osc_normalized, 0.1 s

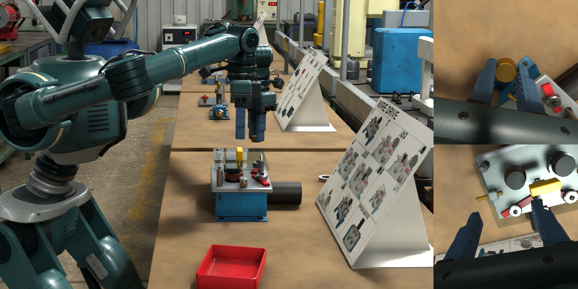R 475 0 201, 0 -1 -100, -38 92 -1, 62. L 422 240 135, 0 0 -100, 83 -56 0, 25. Base. Camera 1095 -1500 554, -40 89 -23, 91 41 1

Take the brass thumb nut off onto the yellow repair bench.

[-0.045, 0.090, -0.023, 0.007, 0.000, 0.016, -0.12, -0.023, 0.057, -0.124, -0.004, -0.003, -0.187, 1.00, 0.000, 0.000, 0.000]
